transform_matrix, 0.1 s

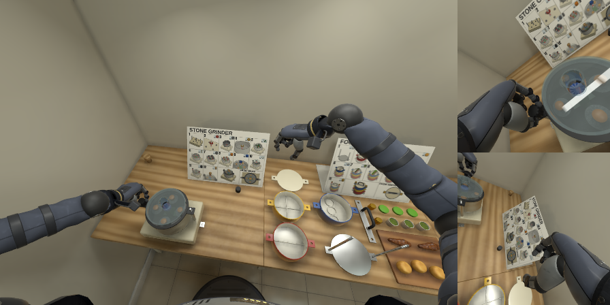R 530 -200 377, 0 0 -100, 70 71 0, 27, tips 14 18 124, 15 75 126, 6 44 74, -10 40 66, -22 39 60. L 436 353 180, -1 -1 -100, -99 11 1, 5, tips 4 -31 125, 27 -58 125, 7 -44 70, -10 -42 62, -22 -40 56. Base. Head 0 49. Camera 127 0 833, 66 0 -75, 0 -100 0
right matrix: -0.712 0.702 -0.001 0.530 0.702 0.712 -0.002 -0.200 -0.001 -0.002 -1.000 0.377; gripper: 0.027; thumb: 0.014 0.018 0.124; index: 0.015 0.075 0.126; middle: 0.006 0.044 0.074; ring: -0.010 0.040 0.066; little: -0.022 0.039 0.060
left matrix: -0.111 -0.994 -0.009 0.436 -0.994 0.112 -0.007 0.353 0.008 0.008 -1.000 0.180; gripper: 0.005; thumb: 0.004 -0.031 0.125; index: 0.027 -0.058 0.125; middle: 0.007 -0.044 0.070; ring: -0.010 -0.042 0.062; little: -0.022 -0.040 0.056
base: 0.000 0.000 0.000
head: 0.001 0.850

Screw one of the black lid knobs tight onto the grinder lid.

right matrix: -0.712 0.702 -0.002 0.531 0.702 0.712 -0.002 -0.199 0.000 -0.003 -1.000 0.377; thumb: 0.014 0.017 0.124; ring: -0.010 0.040 0.065; little: -0.022 0.040 0.059
left matrix: -0.113 -0.994 -0.007 0.438 -0.994 0.113 -0.008 0.353 0.009 0.006 -1.000 0.179; gripper: 0.003; thumb: -0.001 -0.032 0.125; index: 0.032 -0.060 0.125; ring: -0.010 -0.042 0.063; little: -0.021 -0.040 0.056
head: -0.001 0.848
